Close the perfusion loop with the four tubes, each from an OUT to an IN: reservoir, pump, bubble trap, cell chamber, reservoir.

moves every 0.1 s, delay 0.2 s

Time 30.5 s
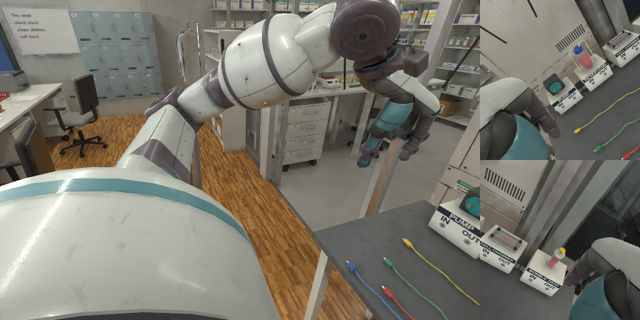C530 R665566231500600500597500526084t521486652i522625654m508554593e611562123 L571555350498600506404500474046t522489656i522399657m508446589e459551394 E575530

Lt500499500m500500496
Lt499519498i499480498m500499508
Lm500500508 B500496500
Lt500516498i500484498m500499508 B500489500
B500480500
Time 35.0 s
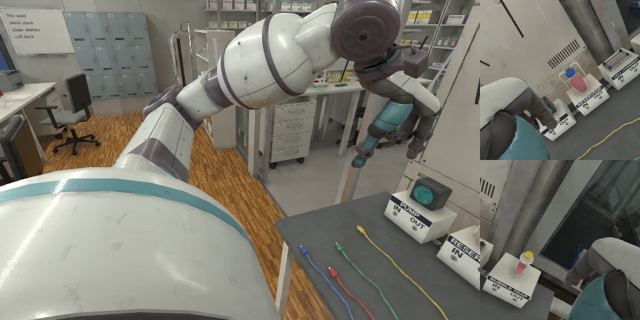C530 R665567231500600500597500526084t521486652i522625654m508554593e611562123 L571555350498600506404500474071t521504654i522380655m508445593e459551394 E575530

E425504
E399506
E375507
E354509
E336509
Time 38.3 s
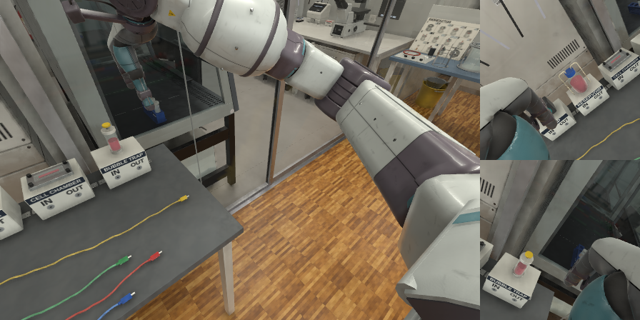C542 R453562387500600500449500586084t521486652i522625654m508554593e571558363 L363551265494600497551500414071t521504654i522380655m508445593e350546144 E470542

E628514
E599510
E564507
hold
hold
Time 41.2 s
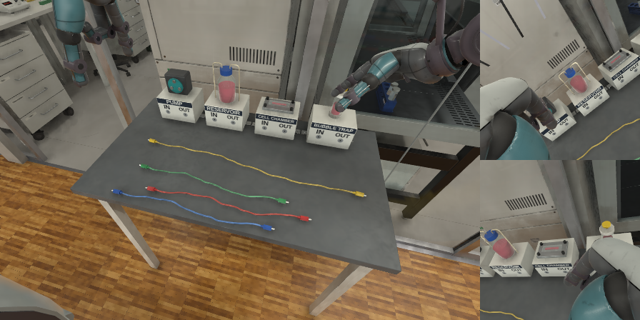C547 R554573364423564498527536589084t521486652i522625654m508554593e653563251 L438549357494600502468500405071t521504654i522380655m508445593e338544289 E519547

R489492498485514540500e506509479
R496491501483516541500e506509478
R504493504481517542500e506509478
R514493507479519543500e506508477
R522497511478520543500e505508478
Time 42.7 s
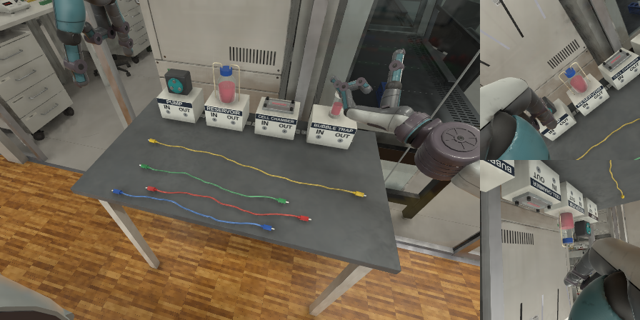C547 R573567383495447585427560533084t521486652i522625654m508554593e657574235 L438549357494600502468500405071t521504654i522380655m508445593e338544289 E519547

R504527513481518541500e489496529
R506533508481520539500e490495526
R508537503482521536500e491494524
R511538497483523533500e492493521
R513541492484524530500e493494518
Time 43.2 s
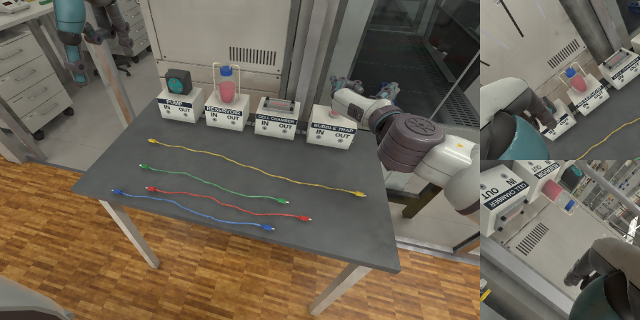C547 R579583392550502587413504550084t521486652i522625654m508554593e652573249 L438549357494600502468500405071t521504654i522380655m508445593e338545289 E519547

R514539488485525527500e494493516
R513538484486525524500e494493515
R513535481488525521500e495493514
R512533479489525518500e495493512
R510529479490524516500e495494512
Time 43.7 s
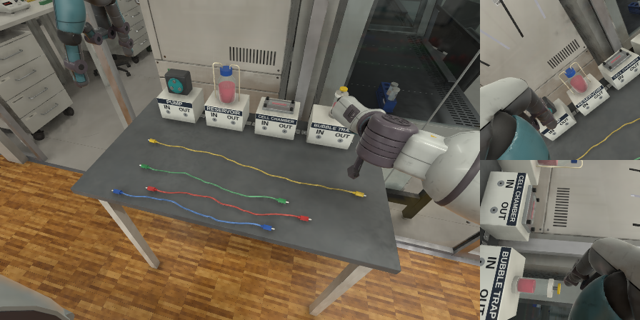C547 R587606386566552554446483582084t521486652i522625654m508554593e649570257 L438549357494600502468500405071t521504654i522380655m508445593e338544289 E519547

R509523478491523513500e495493511
R508522477491522510500e496495510
R507517479493520508500e496494510
R506514481494518507500e496495509
R505512482495516505500e496496508
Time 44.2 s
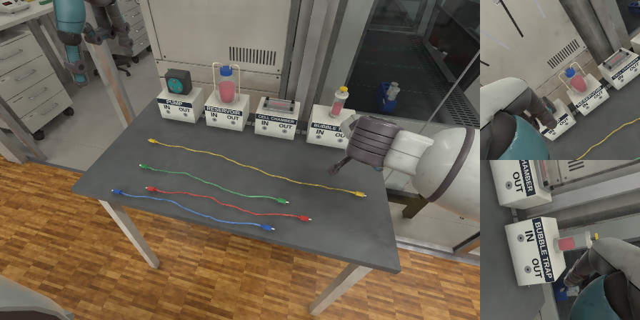C547 R592621373563575517487489599084t521486652i522625654m508554593e647567262 L438549357494600502468500405071t521504654i522380655m508445593e338544289 E519547

R504508484495514504500e496496507
R503506486496512503500e497496507
R503505488497510502500
R502504491498508501500e497498505
R502502494498506500500
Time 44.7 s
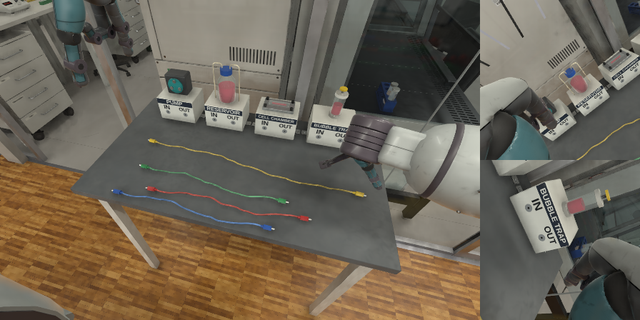C547 R594627363557582494515497599084t521486652i522625654m508554593e645565265 L438549357494600502468500405071t521504654i522380655m508445593e338544289 E519547

R501501496499504500500
hold
hold
hold
hold
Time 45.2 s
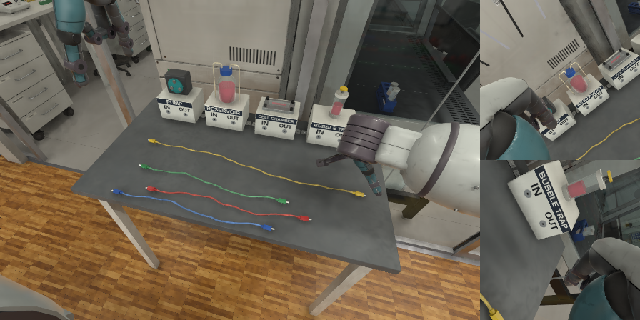C547 R595629359555582486524500597084t521486652i522625654m508554593e645565266 L438549357494600502468500405071t521504654i522380655m508445593e338544289 E519547

L499503502t500502500i500498500
L499506504500500501500t500501500i500499500
L497511508501500502500t500498500i500503500
L496515513501500503500t500500499i500500499
L493521518502500504500t500498499i500502499
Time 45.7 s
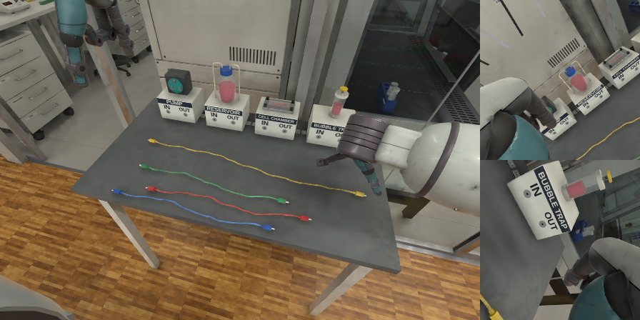C547 R595629359556582486524500597084t521486652i522625654m508554593e645565266 L438550358493600502468500405074t521506654i522378655m508445593e338544289 E519547

L492527522502500505500t500493501i500506501m500500499
L491532526502500506500t500498500i500502500m500501500
L491535528502500506500t500497500i500503500
L490536529503500507500t500498499i500502499m500500501
L490536529503500507500t500496500i500504500
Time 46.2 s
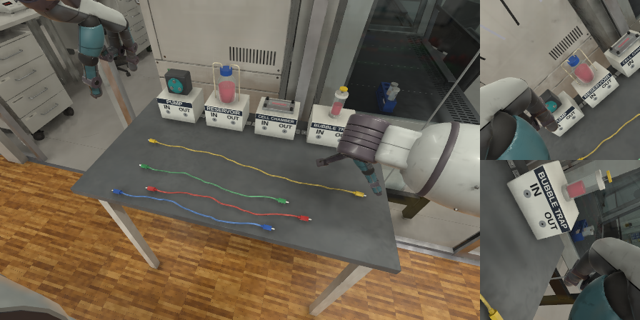C547 R595629359556582486524500597084t521486652i522625654m508554593e645565266 L434563369485599504468499405065t521500654i522384655m508446592e338546289 E519547

L491536529503500507500t500495500i500505500
L491536529503500507500t500493501i500507501m500500499
L490537529504500507500t501483500i501517500m500500496
L490537529504500507500t500499500i500501500m500501500
L490537528503500507500t499500499i499500499m500500501
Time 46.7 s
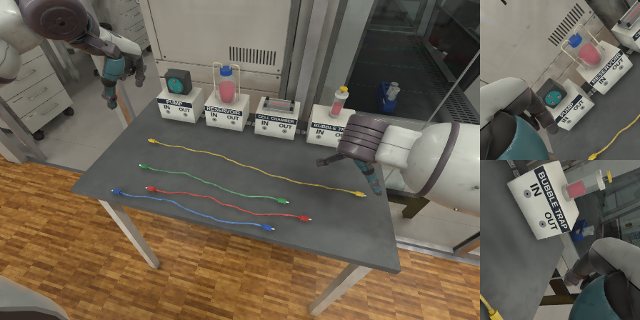C547 R595629359556582486524500597084t521486652i522625654m508554593e645565266 L429581384473596508468499405054t522493654i522392655m508446592e341555293 E519547

L490537528503500507500t499501500i499499500
L490537529503500507500t500497500i500504500
L491537529503501507500t500495500i500505500
L490536530503501507500t500496500i500504500
L490537529503500507500t500496500i500505500
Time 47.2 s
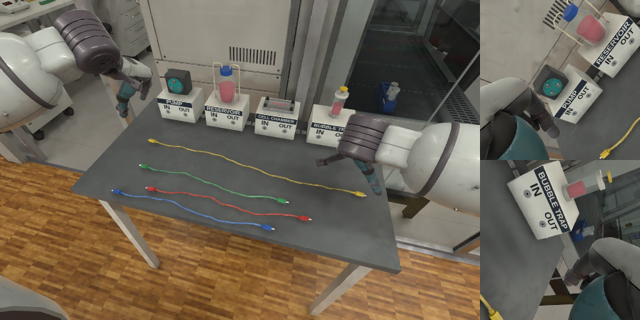C547 R595629359556582486524500597084t521486652i522625654m508554593e645565266 L423600398462592512468499405045t521488653i521398655m508446593e345566296 E519547

L490537529504500507500t500496500i500505500e512520508
L491537529504500507500t500496500i500505500
L491534527503501507500t500496500i500504500
L492531524503500506500t500496500i500504500
L492525520503500505500t500496500
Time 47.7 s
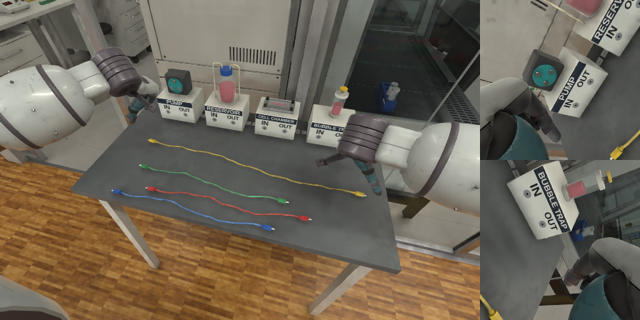C547 R595629359556582486524500597084t521486652i522625654m508554593e645565266 L418618413452586516468499405036t521482653i521405655m508446593e351577301 E519547

L494520516502500504500t500496500i500503500
L496513511i500504499
L498508507501501501500t501491499i502510499m500500497
L498504503501501501500t500499500i500500501m500500501
Lt500499500i499497501m500500501
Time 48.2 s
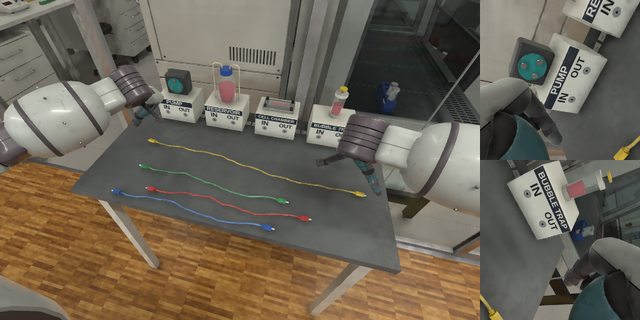C547 R595629359556582486524500597084t521486652i522625654m508554593e645565266 L414629422446582518468499405028t521476653i522411654m508446592e356585304 E519547

L500500500t500502500i499495500
Lt500501500
hold
Rt500501500i500503499
R500501500 L500501500
R500503500t500503501i500501500 L500502500
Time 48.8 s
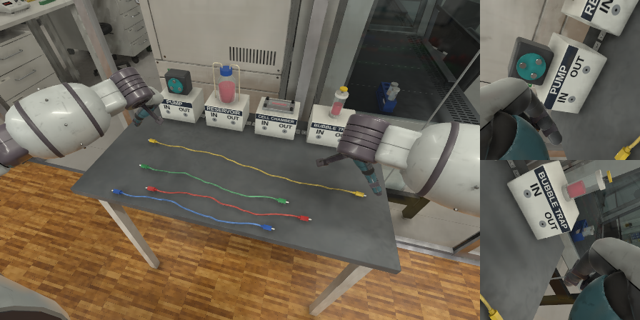C547 R595629359556582486524500597084t521486652i522625654m508554593e645565266 L414629422446582519467500406026t521474653i522409655m509446593e356585304 E519547

R500505500 L500504501
R500506501500501500500t500506501i500496500 L500507501i500501500
R501508501t500510502i500493502m500500499 L500509501
R501510501500502500500t500501500i500497500m500500499 L501511501t500498500
R501511501t500501500i500496500m501500500 L501511501t500499500
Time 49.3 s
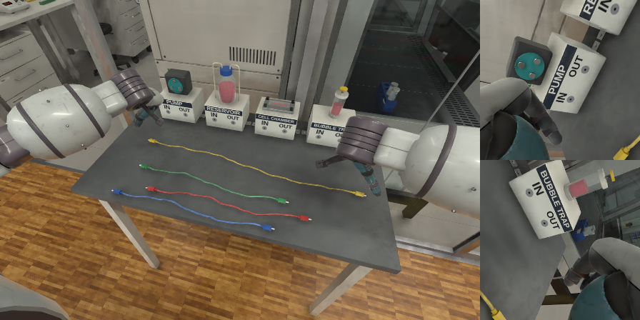C547 R595630359556582486524500597081t521489653i522626654m508554593e644566266 L414630423446582519467500406026t521474653i522409655m509446593e357586304 E519547

R500512501500501500500t500503499i500493499m500500501e497503504 L501512501
R501512501500501500500t500508500i500495499 L500511501
R501512501500502500500t500510500 L501511501t500499500i500501500
R500512502t499511500i499495499 L501510501t500495499i500505499m500500498
R500512501500501500500t499511500i499493500 L501512501t500499500i500501500m500500501
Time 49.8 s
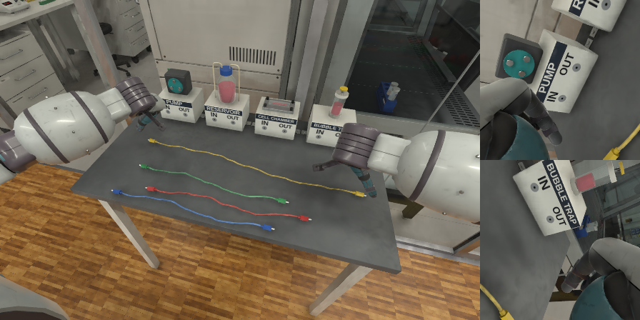C547 R595635360555582485527500596067t522497653i522614656m509554593e643568267 L414636423446582519467500406025t521473653i522410655m509446593e358588303 E519547

R500512501500501500500t500510500i500491500 L500512501t500501500m500500501e502502500
R500512502500502500500t500510500i500490500 L501512501
R500512502t500509500i500491500 L501511501t500501500
R500513501500501500500t500509500i500491500 L501513500t500499500i500501500
R501510501500501500500t500507500i500495500 L500510501t500495499i500504499m500500498
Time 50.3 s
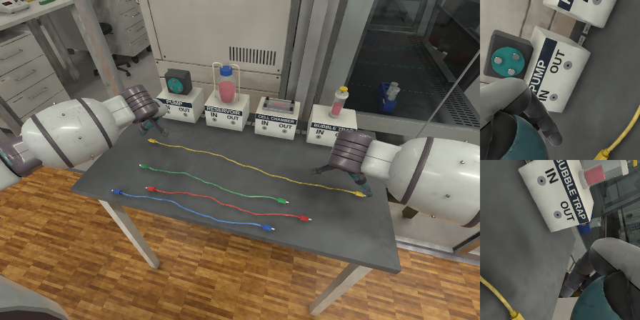C547 R596642361555582483530500595044t521514654i522602655m508554593e641571268 L414642424446582519467500405023t521472653i522411654m509446593e359590303 E519547

R501508501500501500500t500507500i500494500 L500508501t500499500i500501500m500499500
R501507501500501500500t500502500i500494500 L500507500t500501500m500500501
R500506501t500503500i500494500 L500505500m500500501
R500503501t501504499i501494499m500500499 L500503500
R500502500t501511498i502489498m500500496 L500502500
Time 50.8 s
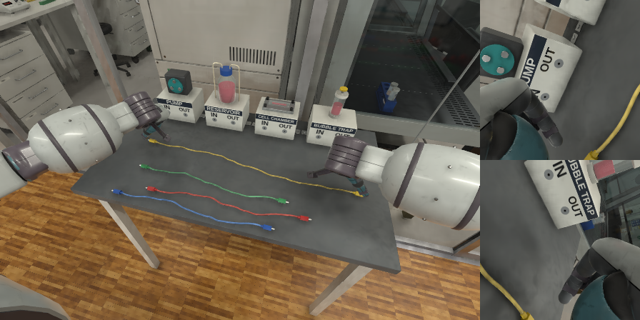C547 R596647361554582481532500595028t521525654i522592655m508554593e640574269 L415647424446582519467500406021t521471653i522412654m509445593e360592303 E519547

Rt500501500i500499500m500500499
Ri499503500m500500501
hold
hold
Rt500501500i500499500 Lt500499500i500501500
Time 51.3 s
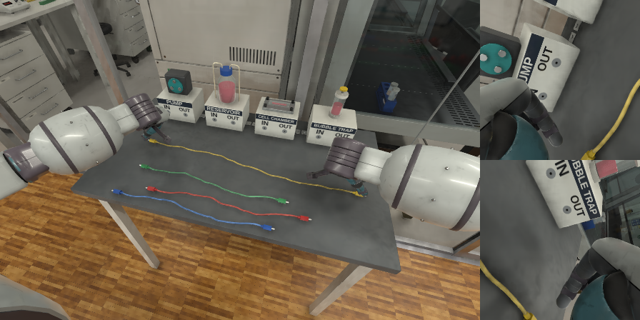C547 R596648361554582481532500595021t522529653i523586655m508554592e640575269 L415648424446582519467500406023t521472653i522412654m509446593e360593303 E519547

R500502500t500504499i500497500 L500502500t500498500i500502500
R500504500t500501500i500500501 L501505499t501493499i501506499m500500497
R499506499500499500500t500501500i500501500 L501507499501501499500t500498500i500502500m499500500
R500506500t500504499i500496499m500500499e500499501 L500507500t500496500i500504500m500500499
R500506500t500501500i500497500m500500501 L499506500500500500500t499502501i499498501m500500502
R500505500t500502500i500498500m500500501 L500506500t500499500i500502500m500500501
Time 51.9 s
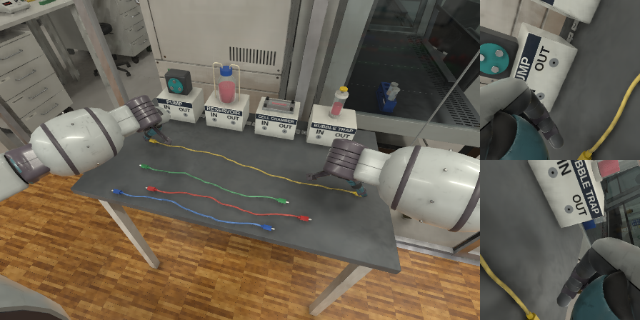C547 R596649361554582481532500595021t521530653i522587655m508554593e639576269 L415650424446582519467500406017t522468652i523416654m509446591e360593302 E519547

R500507499t501508499i501492499m500500498 L501506500t500493499i501507499m500500498
R500506500t500501500i500498500m500500499 L500506500t500499500i500501500m500500501
R500506500t500501500i500498500 L500507500t500496499i500504499m500500499
R500506500t500505499i501494499m500500499 L499506500t500502501i500498501m500500502
R500506500t500498500i500501500m500500501 L500506500t500499500i500503500m500499500
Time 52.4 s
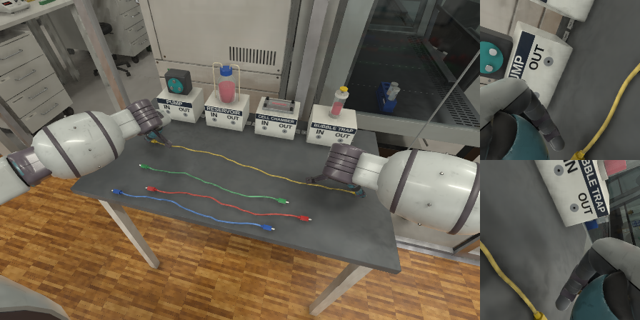C547 R596653361554582482531500595011t522536652i523580654m509554591e639576269 L415653424446582519467500406011t522464652i523420654m508446591e361594302 E519547

R500505500t500504499i501495499m500500499 L500505500t500494499i501507499m500500497
R500504500t499497501i499504501m500500502 L500505500t500501500i500499500m500500501
R500504500 L500504500
R500503500 L500503500
R500503500 L500502500
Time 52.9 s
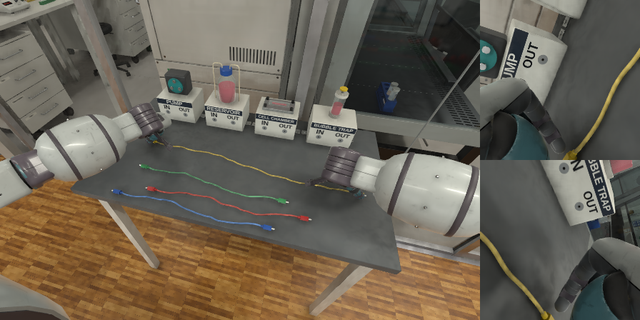C547 R596655361554582482531500595009t522537652i524578654m509554591e639578269 L415655424446582519467500406007t522462652i524423654m509446591e361596302 E519547

hold
R500502500 L500502500
R500500500 L500500500
hold
hold
Li499499500
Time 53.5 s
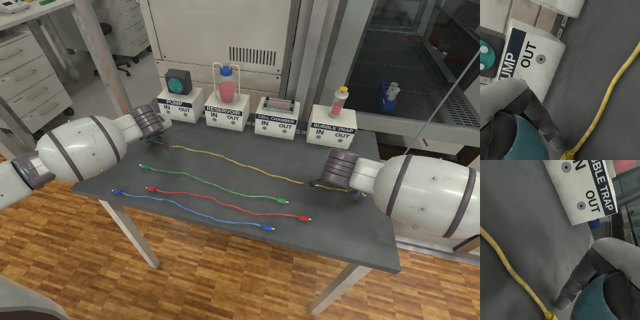C547 R596656361555582482531500595013t521535653i523582655m509554593e638578269 L415656424446582519467500406013t521466653i523418655m509446593e361596302 E519547

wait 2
R498500500t500501500 L500501500t500499500i500501500
R497501500t501506499i501495499m500500499 L500501499t500496499i500504499m500500499
Rt501516496i502485496m500500496 Lt501486497i502514496m500500497
Rt502526492i504474491 Lt502476493i504525492m500501496
Rt503528490i505472489m500500496 Lt503472490i505528489m500500496
Rt503520492i504480492m500500496 Lt502481493i503518493m500500496
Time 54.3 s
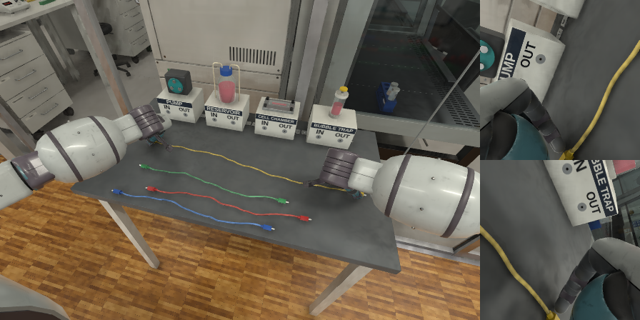C547 R595657361555582482531500595000t522545651i524572653m509554591e638579269 L415657423446582519467500406001t522457651i524427652m509446591e361596302 E519547

R500500500t503519493m500500496 Lt502486496i502512496m500500496
Rt503521491i504479491m500500496 Lt502486495i502514495m500500496
Rt504522491i503477490m500500496 Lt503484494i503516494m500500496
Rt504520492i502478491m500500496 Lt503481493i503519493m500500496
Rt505515495i499483493m500500496 Lt504480493i504520492m500500496
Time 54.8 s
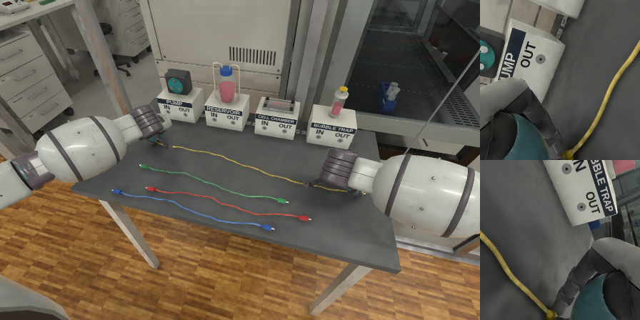C547 R595656361555582482531500595000t521549650i527570652m509554584e638579270 L415657423446582519467500406000t521453651i525430652m509446585e361596302 E519547

R500504499500500500500t505510497i498490496m500501498 Lt504478492i504521491m500500496
Rt505506499i499494498m500501500 Lt504477491i504523490m500499497
Rt506501501i500499500m500500502
Rt505494504i498508503m500499512 Lt504479492i502523491m500499500
Rt505496503i499506502m500499510 Lt505485495i499518493
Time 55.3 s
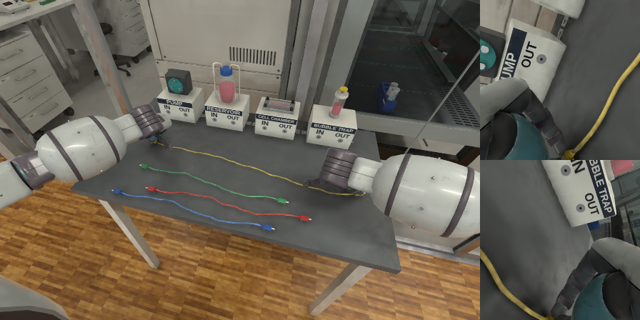C547 R595656361555582482531500595000t517553649i526564651m509555581e638579270 L415656424446582520467501406000t521452651i528431653m509445579e361596302 E519547

Rt505497502i499503501m500500506 Lt505489497i498513495m500500502
Rt504499501i500498500m500500499 Lt505492498i499510496m500500502
Rt504500500i500497499m500500498 Lt506496500i500506498m500500503
Rt504501500i500496499m500500498 Lt505500501i499502500m500500503
Rt504502500i501495498m500500498 Lt505503502i499497501m500501511
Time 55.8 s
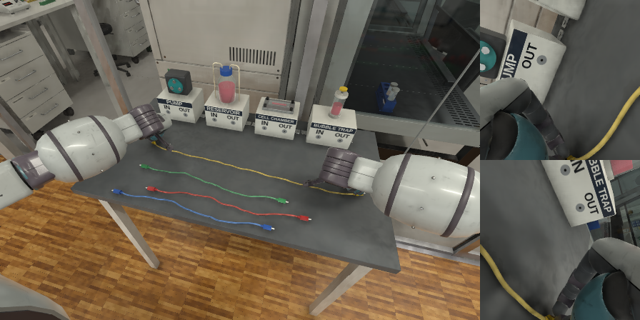C547 R595656362555582482531500595000t518553650i525570654m509554590e638579270 L415656424446582520467501406000t517447649i526435652m509445581e361596302 E519547

Rt504502500 Lm500501508
Rt504503500i501494498m500500498 Lt505502502i500499500
R501503500t504500500i500497499m500500499 Lt505504502i500499500
R501502500t504495502i500501501m500500502 L499503501t504507503i499496501m500500501
R501500501t503488503i499507502 L499500501t505511502i499493501m500500502
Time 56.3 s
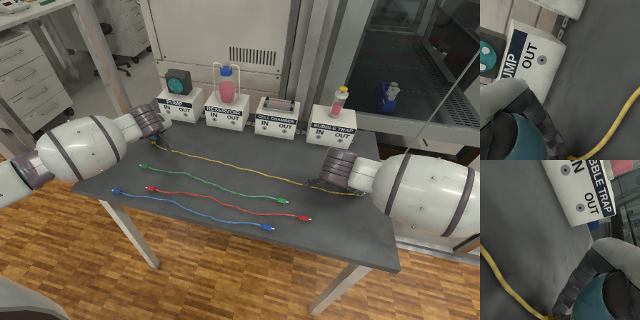C547 R595656361555582482531500595000t518554650i525568653m509554587e638579270 L415656424446582520467501406000t517447650i525432653m509446590e361596302 E519547

R501498501t503486503i499508502m500500503 L499498500t504512502i499493501m500500502
R500494500t503486503i499506501m500500504 L500495500t504511502
R500491499t504489502i499503500 L500491500t504509502
R500488500t502494501 L500488501t503509501i499497500
R500488500t500496500i499505500 L500487500t500507500i499493500
